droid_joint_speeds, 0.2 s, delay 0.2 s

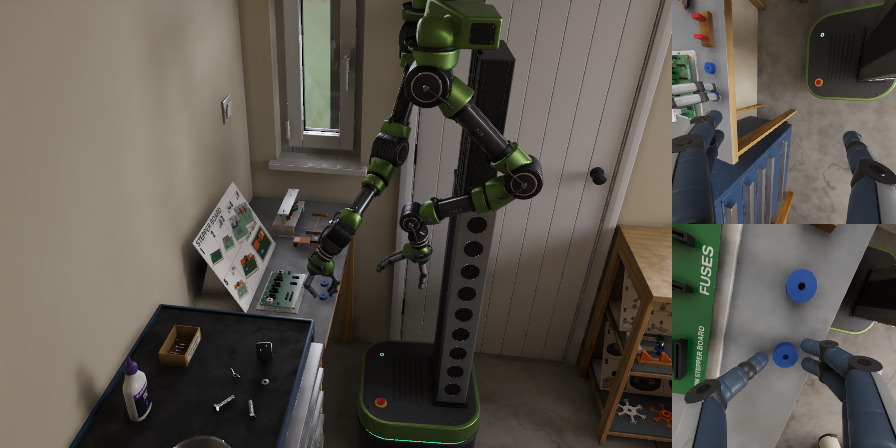R joints -58 20 43 -38 -39 -115, 373 182 826, -4 -2 -100, -94 -32 5, 35, tips 0 -26 145, 12 26 146, -12 26 146. L joints -9 -54 120 4 -83 1, 114 202 926, 38 -11 -92, -92 8 -39, 126, tips 0 75 145, 12 -74 147, -12 -74 147. Torso joints 841. Base. Camera 201 1791 2083, 7 -85 -52, -100 -8 0

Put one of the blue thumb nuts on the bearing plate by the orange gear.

[0.00, 0.00, -0.01, 0.00, 0.00, 0.00, 0.68, 0.000, 0.000, 0.000, 0.000, 0.000, 0.000, 0.000, 0.000, 0.000, 0.03, 0.00, 0.00, -0.01, 0.00, -0.03, 0.00, 0.000, 0.000, 0.000, 0.000, 0.000, 0.000, 0.000, 0.000, 0.000, 0.000, 0.000, 0.000, 0.00]
